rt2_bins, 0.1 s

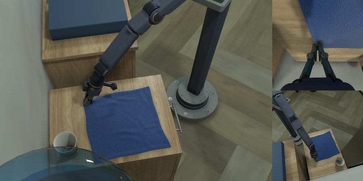R 679 -271 620, 32 -26 -91, 64 77 0, 3. Camera 1124 328 1754, -45 -33 -83, -58 82 -1

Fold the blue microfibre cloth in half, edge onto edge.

0 127 130 134 128 125 133 255
